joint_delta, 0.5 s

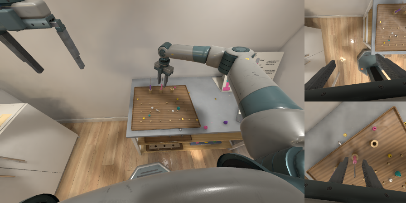R joints 86 30 -95 80 -92 83 -79, 701 -196 919, 0 0 -100, -78 -62 0, 44. L joints 114 47 -80 110 -64 109 -111, 504 251 1249, 0 0 -100, 0 -100 0, 128. Torso joints 739. Base. Camera 131 -13 1457, 61 -11 -79, -18 -98 0

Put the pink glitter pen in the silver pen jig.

R489496497493493491500473 B500500500
